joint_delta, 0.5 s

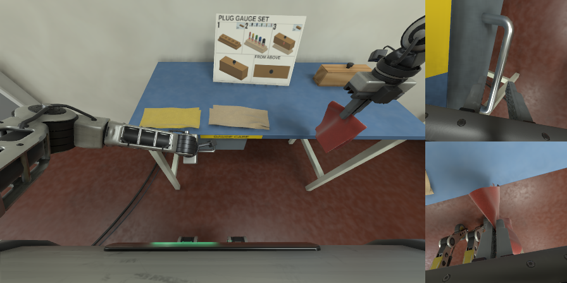R joints 99 73 -98 95 -87 90 24, 430 -410 1018, 0 0 -100, -4 -100 0, 4. L joints 68 25 -111 98 34 -63 5, 446 80 777, 44 -1 -90, -90 1 -44, 33. Torso joints 457. Base. Head 0 54. Camera 113 0 1320, 58 0 -81, 0 -100 0

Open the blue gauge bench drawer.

R500500500500500500500502 L498498501491503506497499 E499500
